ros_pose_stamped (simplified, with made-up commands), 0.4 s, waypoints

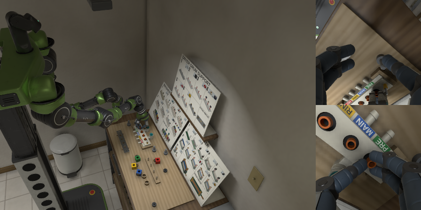R 590 122 55, -10 8 -99, -76 64 13, 1, tips 0 -9 145, 12 10 146, -12 8 146. L 459 235 124, 0 -1 -100, 82 57 0, 39, tips 0 29 146, 12 -27 146, -12 -27 146. Base. Camera 172 -1090 1353, 31 70 -65, 92 -38 4
right_pose: {position: {x: 0.5901, y: 0.1217, z: 0.0555}, orientation: {x: 0.423, y: -0.904, z: -0.058, w: 0.031}}
right_gripper: {position: 0.0012}
right_thumb: {thumb_x: 0.0000, thumb_y: -0.0093, thumb_z: 0.1448}
right_index: {index_x: 0.0115, index_y: 0.0098, index_z: 0.1462}
right_middle: {middle_x: -0.0115, middle_y: 0.0082, middle_z: 0.1461}
left_pose: {position: {x: 0.4591, y: 0.2353, z: 0.1241}, orientation: {x: 0.464, y: 0.886, z: -0.002, w: 0.003}}
left_gripper: {position: 0.0387}
left_thumb: {thumb_x: 0.0000, thumb_y: 0.0286, thumb_z: 0.1455}
left_index: {index_x: 0.0115, index_y: -0.0272, index_z: 0.1465}
left_middle: {middle_x: -0.0115, middle_y: -0.0272, middle_z: 0.1465}
base: {forward: 0.0000, left: 0.0000, turn_left: 0.000}

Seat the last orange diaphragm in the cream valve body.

right_pose: {position: {x: 0.5901, y: 0.1217, z: 0.0595}, orientation: {x: 0.423, y: -0.904, z: -0.054, w: 0.028}}
right_gripper: {position: 0.0000}
right_thumb: {thumb_x: 0.0000, thumb_y: -0.0062, thumb_z: 0.1435}
right_index: {index_x: 0.0115, index_y: 0.0074, index_z: 0.1450}
right_middle: {middle_x: -0.0115, middle_y: 0.0051, middle_z: 0.1448}
left_pose: {position: {x: 0.4592, y: 0.2349, z: 0.1242}, orientation: {x: 0.464, y: 0.886, z: -0.002, w: 0.003}}
left_gripper: {position: 0.0390}
left_thumb: {thumb_x: 0.0000, thumb_y: 0.0290, thumb_z: 0.1460}
left_index: {index_x: 0.0115, index_y: -0.0276, index_z: 0.1465}
left_middle: {middle_x: -0.0115, middle_y: -0.0276, middle_z: 0.1465}
base: {forward: -0.0002, left: 0.0004, turn_left: -0.001}
